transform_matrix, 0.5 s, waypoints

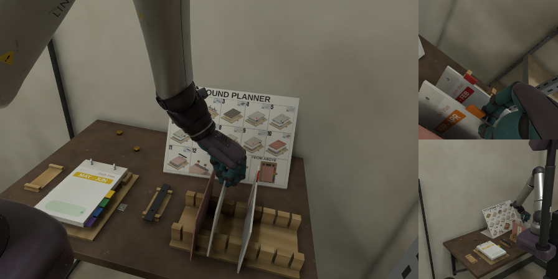R 422 -285 185, 0 -3 -100, -8 -100 3, 0, tips 16 39 124, 24 53 125, 7 53 125, -10 42 56, -22 42 51. Base. Camera -56 -287 592, 84 9 -53, 15 -99 7
matrix: 0.996 -0.084 -0.004 0.422 -0.084 -0.996 -0.028 -0.285 -0.002 0.028 -1.000 0.185; gripper: 0.000; thumb: 0.016 0.039 0.124; index: 0.024 0.053 0.125; middle: 0.007 0.053 0.125; ring: -0.010 0.042 0.056; little: -0.022 0.042 0.051
base: 0.000 0.000 0.000

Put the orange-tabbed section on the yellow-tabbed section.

matrix: 0.996 -0.085 -0.005 0.422 -0.085 -0.996 0.013 -0.279 -0.006 -0.012 -1.000 0.340; thumb: 0.018 0.061 0.114; index: 0.022 0.043 0.120; middle: 0.005 0.042 0.119; ring: -0.011 0.042 0.056; little: -0.021 0.041 0.051
